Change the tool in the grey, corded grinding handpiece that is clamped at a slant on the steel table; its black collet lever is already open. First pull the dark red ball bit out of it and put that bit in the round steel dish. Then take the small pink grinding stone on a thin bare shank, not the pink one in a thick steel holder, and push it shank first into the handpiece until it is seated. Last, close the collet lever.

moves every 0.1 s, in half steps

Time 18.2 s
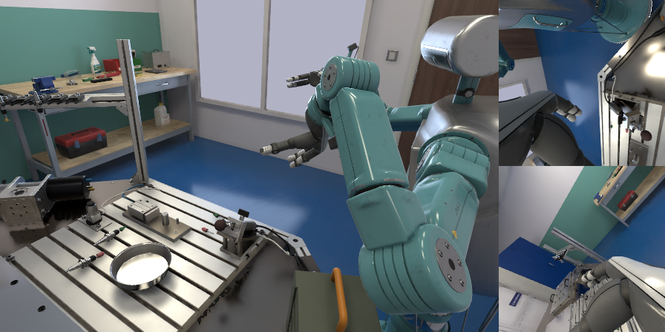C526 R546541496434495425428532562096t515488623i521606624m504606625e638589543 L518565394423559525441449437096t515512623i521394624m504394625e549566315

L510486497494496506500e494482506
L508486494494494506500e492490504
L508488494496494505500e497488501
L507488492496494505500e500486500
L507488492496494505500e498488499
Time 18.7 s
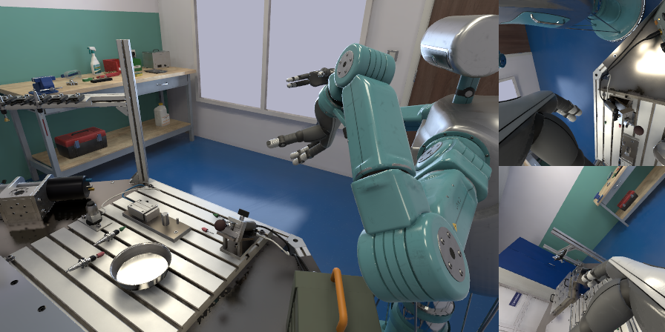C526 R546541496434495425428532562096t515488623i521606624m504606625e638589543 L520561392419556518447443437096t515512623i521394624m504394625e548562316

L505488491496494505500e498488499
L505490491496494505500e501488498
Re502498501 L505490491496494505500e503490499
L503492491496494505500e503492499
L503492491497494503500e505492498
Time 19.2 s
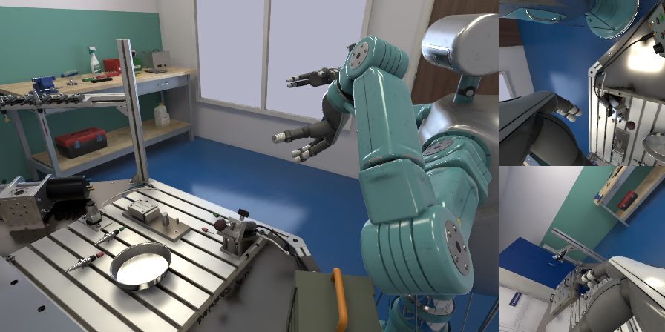C526 R546541496434495425428532562096t515488623i521606624m504606625e639588543 L521559389416553511453439436096t515512623i521394624m504394625e548559316

L503494491499494502500e504496499
Re496502501 L503494492499494502500e500496500
L502496494499496502500
L501496496499498502500
L503498497499498502500
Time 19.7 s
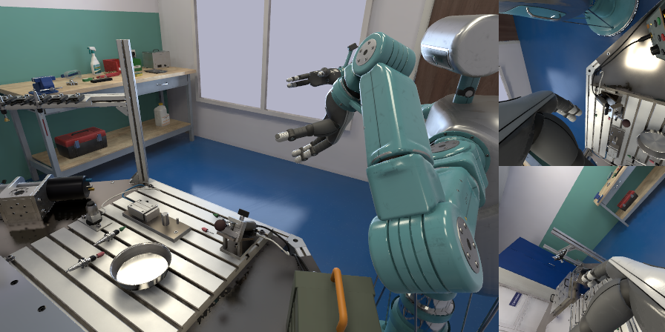C526 R546541496434495425428532562096t515488623i521606624m504606625e638589543 L522557387414551508457438435096t515512623i521394624m504394625e550557315

L501498498
Le497500501
Le499500502
Le497500501
Le500500500
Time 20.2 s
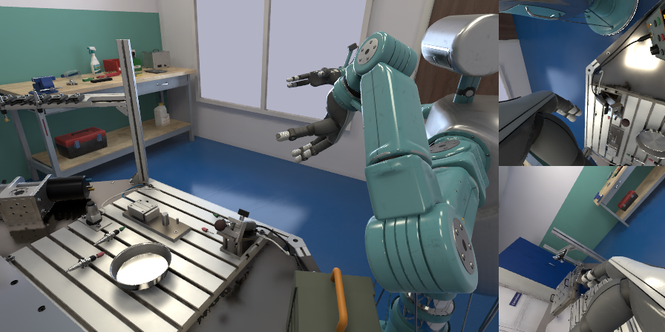C526 R546541496434495425428532562096t515488623i521606624m504606625e638588543 L522557387414551507458438434096t515512623i521394624m504394625e549558315

Le502500501
Le500498500
L500500500t500499500i500501500m500502500
Re500500500 L495508502492504497500t500493501i500507501m500507500e477512517
L489518507484508497500t500489501i500512501m500512500e452522540
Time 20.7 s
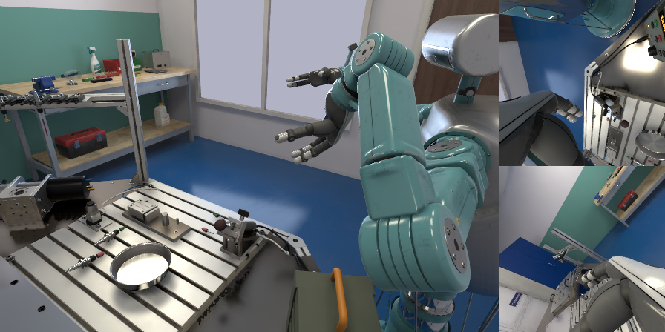C526 R546541496434495425428532562096t515488623i521606624m504606625e638588543 L521558387415552507456436437095t515508624i521399625m504398625e548559316

L481526512477512494500t500485501i500514501m500512500e447520547
L476534513472516490500t500487500i500512500m500512500e458512541
L476538513468518489500t500488500i500511500m500512500e465502539
L475538512467518491500t500489500i500511500m500512500e471498534
L474538514467516491500t500493500i500505500m500505500e473494535
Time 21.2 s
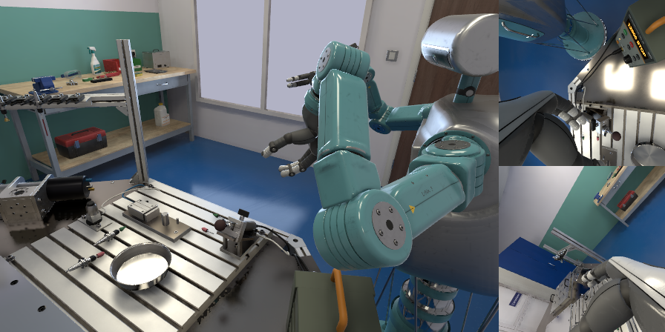C526 R546541496434495425428532562096t515488623i521606624m504606625e638588543 L515568391420560504442427464057t515489624i521418626m504417625e537561327

L476538515467516491500t500495500i500504500m500505500e473496535
L476538515467518491500t500496500i500503500m500502500e475494536
L474538514467518491500t500501500i500501500m500501500e480484533
L474538514467518491500t500496500i500503500m500502500e483476530
L476538515467518491500t500501500i500500499m500501500e484474528
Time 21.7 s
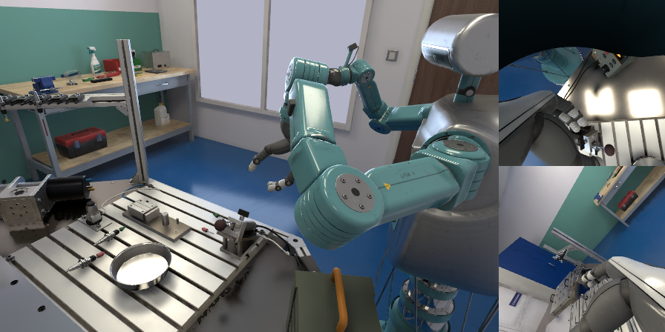C526 R546541496434495425428532562096t515488623i521606624m504606625e639588543 L509578394426567497433426497050t515485624i521421626m504420625e531558335

L476540515468518489500i500500499e482478532
L475538517469518491500t500501500i500499500e483478536
L476538515469518491500e484474539
L476538515467518491500e484476541
L476540515467518491500e484478547
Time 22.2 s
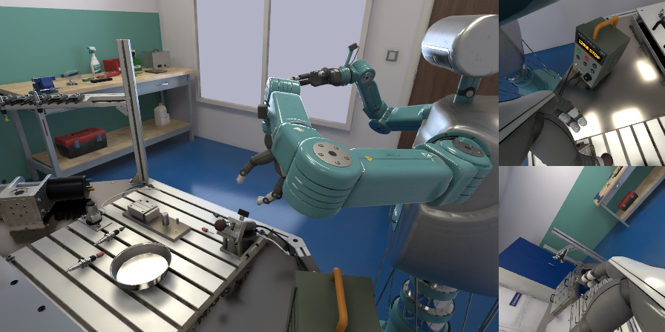C526 R546541496434495425428532562096t515488623i521606624m504606625e638589543 L502589398431572488428437529050t515486624i521421625m504420625e527552346

L473540516467518491500e483482554
L476538515467516491500e485484556
L478540515468516489500e486488559
L475540517470518489500e487494561
L475540517469518491500e490496560
